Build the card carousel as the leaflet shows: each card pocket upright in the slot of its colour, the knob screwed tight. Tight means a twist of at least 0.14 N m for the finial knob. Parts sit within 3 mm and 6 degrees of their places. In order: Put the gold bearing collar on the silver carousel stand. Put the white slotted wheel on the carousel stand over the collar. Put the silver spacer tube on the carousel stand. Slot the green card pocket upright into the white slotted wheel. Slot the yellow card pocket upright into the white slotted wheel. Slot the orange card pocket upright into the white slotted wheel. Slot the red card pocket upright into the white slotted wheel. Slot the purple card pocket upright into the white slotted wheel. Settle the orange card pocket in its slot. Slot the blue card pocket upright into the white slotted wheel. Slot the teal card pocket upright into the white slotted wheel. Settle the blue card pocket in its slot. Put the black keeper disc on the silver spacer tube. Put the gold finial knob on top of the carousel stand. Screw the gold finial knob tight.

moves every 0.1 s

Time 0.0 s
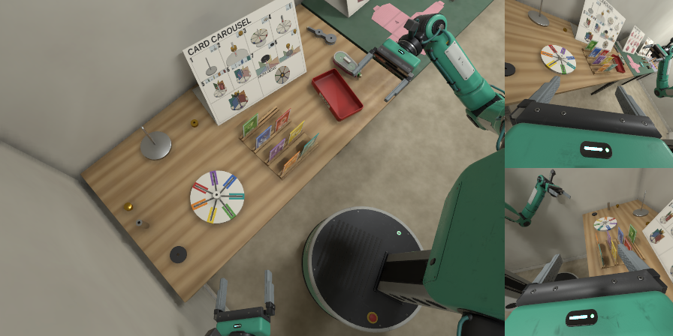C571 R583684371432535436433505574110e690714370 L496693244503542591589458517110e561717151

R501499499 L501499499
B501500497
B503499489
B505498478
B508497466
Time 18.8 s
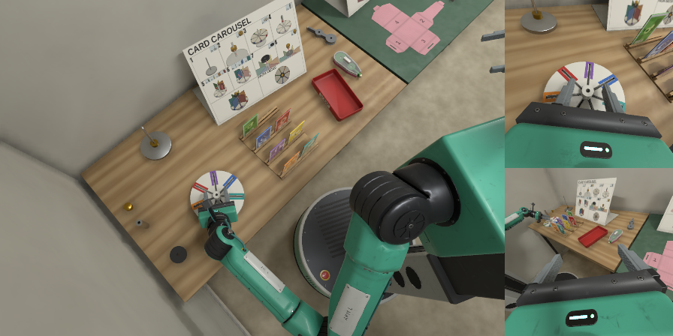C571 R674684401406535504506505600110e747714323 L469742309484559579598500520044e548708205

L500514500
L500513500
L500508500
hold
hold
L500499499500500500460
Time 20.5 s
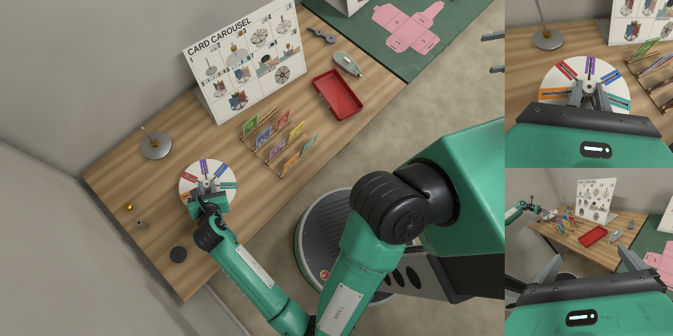C571 R673684401406535504506505600110e747714323 L462727314483560578598500522024e539706206

L479456517501499500500
L478457518501498500500
L473463521
L468470524500498500500
L464480527500498500500
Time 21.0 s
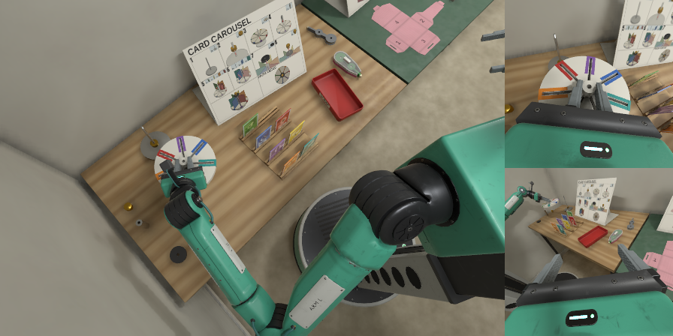C571 R673684401406535504506505600110e747714323 L447707326481560578597499525024e516701213

L462488530501498501500
L461494531501498501500
L461497531500498500500
L461497531500498500500
L461496530500498501500
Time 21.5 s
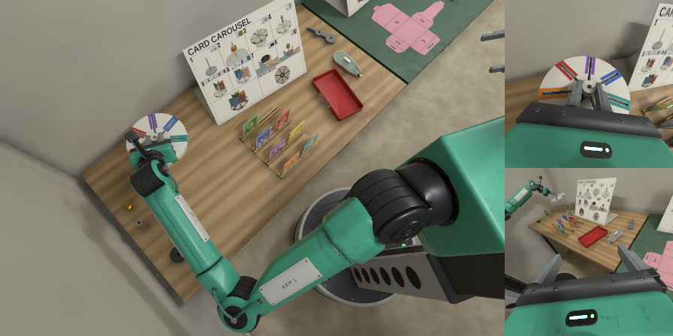C571 R673684402406535504506505600110e747714323 L424705344478560577596499528024e494695229

L463496529500498501500
L466496528
L477500523
L488504516500499501500
L497503508
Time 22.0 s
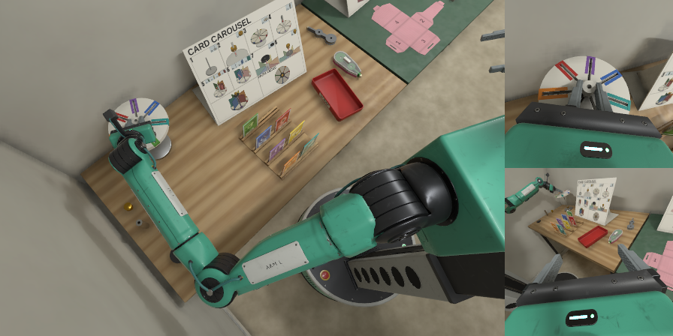C571 R673684402406535504506505600110e747714323 L410705356476560577595500530024e482687242

hold
hold
hold
L501499499
hold
hold
L502498499
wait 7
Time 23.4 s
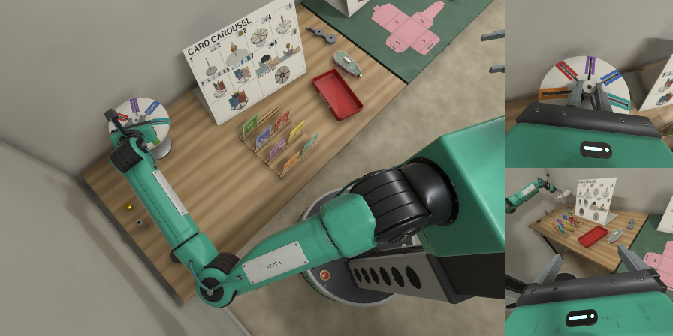C571 R673684401406535504506505600110e747714323 L411706356476560577596500530024e482687243

L502501499501500500500
L503505498
L502506498
L501505499
L501503500
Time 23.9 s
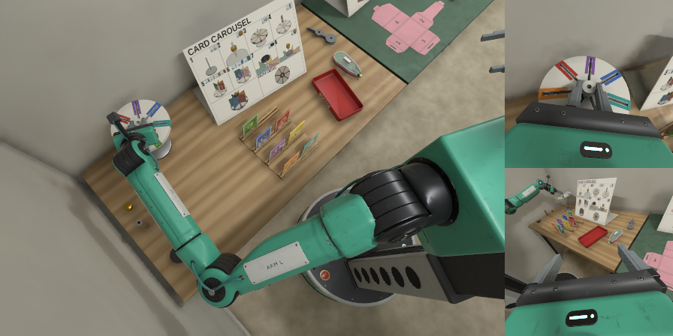C571 R673684401406535504506505600110e747714323 L411709356476559577596500530024e483689242

hold
hold
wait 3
L501497499
hold
L501497499
